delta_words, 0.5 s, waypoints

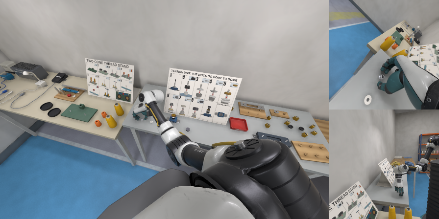R -154 670 482, 0 100 0, -99 0 10, 32, tips 15 23 124, 24 70 125, 6 70 125, -10 40 66, -21 39 59. Base. Head -32 50. Camera 688, 0 77 64, 100 0 0

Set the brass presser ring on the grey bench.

R right 5 up 46 near 2 close 1t500500500i500500500m500500500r500501499l500500500 B500500500
